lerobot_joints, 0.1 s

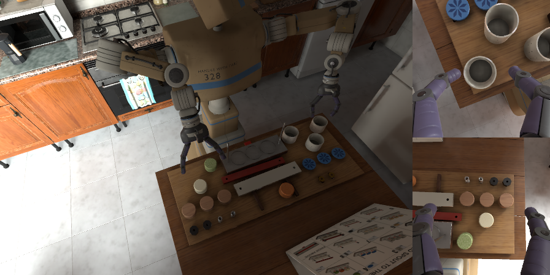R joints 142 30 -125 112 -61 6 -102, 488 -248 259, 54 0 -84, 0 -100 0, 126, tips 0 -74 146, 0 74 147. L joints 125 71 -120 127 -66 -4 -145, 387 364 121, 38 -14 -91, -33 -94 0, 71, tips 0 49 147, 0 -38 147. Torso joints 525. Base. Camera 868 -324 963, -55 14 -82, 35 94 -7
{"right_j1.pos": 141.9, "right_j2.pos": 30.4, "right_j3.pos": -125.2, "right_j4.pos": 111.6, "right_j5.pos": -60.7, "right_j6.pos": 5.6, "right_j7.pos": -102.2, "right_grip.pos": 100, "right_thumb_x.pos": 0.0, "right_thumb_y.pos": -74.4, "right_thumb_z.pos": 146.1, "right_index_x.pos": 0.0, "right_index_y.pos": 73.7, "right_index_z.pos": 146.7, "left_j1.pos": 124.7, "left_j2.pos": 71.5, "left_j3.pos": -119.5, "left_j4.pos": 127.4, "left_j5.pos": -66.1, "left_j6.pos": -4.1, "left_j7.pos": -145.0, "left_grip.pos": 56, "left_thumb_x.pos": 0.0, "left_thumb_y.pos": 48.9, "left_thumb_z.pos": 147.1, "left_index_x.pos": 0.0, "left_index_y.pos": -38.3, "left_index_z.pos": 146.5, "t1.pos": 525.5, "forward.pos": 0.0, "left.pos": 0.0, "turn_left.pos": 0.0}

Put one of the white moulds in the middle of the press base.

{"right_j1.pos": 141.9, "right_j2.pos": 30.4, "right_j3.pos": -125.2, "right_j4.pos": 111.6, "right_j5.pos": -60.7, "right_j6.pos": 5.6, "right_j7.pos": -102.2, "right_grip.pos": 100, "right_thumb_x.pos": 0.0, "right_thumb_y.pos": -74.4, "right_thumb_z.pos": 146.1, "right_index_x.pos": 0.0, "right_index_y.pos": 73.6, "right_index_z.pos": 146.8, "left_j1.pos": 123.0, "left_j2.pos": 72.8, "left_j3.pos": -120.1, "left_j4.pos": 127.2, "left_j5.pos": -64.9, "left_j6.pos": -5.6, "left_j7.pos": -147.3, "left_grip.pos": 64, "left_thumb_x.pos": 0.0, "left_thumb_y.pos": 49.2, "left_thumb_z.pos": 146.2, "left_index_x.pos": 0.0, "left_index_y.pos": -48.5, "left_index_z.pos": 146.2, "t1.pos": 525.5, "forward.pos": 0.0, "left.pos": 0.0, "turn_left.pos": 0.0}
